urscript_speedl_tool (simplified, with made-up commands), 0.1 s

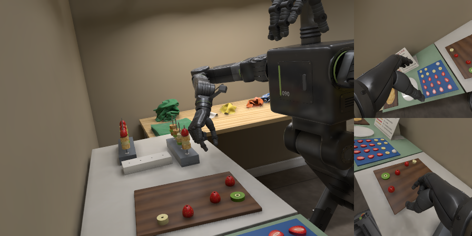R 74 350 977, 27 93 -27, -71 0 -71, 26, tips 15 18 124, 15 75 126, 7 44 74, -10 40 66, -21 39 59. L 232 -4 560, 0 100 0, 93 0 36, 96, tips 15 12 123, 21 -106 124, 4 -106 125, -13 -107 122, -28 -104 102. Base. Camera 480, -3 23 97, 99 13 0

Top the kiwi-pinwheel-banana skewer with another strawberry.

right: speedl(in_tool([0.123, 0.063, 0.172, 0.08, -0.02, -0.24]), a=5)
right: rq_move(185)
right: set_thumb([0.000, 0.000, 0.000])
right: set_index([0.000, 0.000, 0.000])
right: set_middle([0.000, 0.000, 0.000])
right: set_ring([0.000, 0.000, 0.000])
right: set_little([0.000, 0.000, 0.000])
left: speedl(in_tool([-0.003, -0.003, 0.002, 0.00, 0.00, 0.00]), a=5)
left: rq_move(0)
left: set_thumb([0.000, 0.000, 0.000])
left: set_index([0.000, 0.000, 0.000])
left: set_middle([0.000, 0.000, 0.000])
left: set_ring([0.000, 0.000, 0.000])
left: set_little([0.000, 0.000, 0.000])
set_base([0.000, 0.000, 0.00])
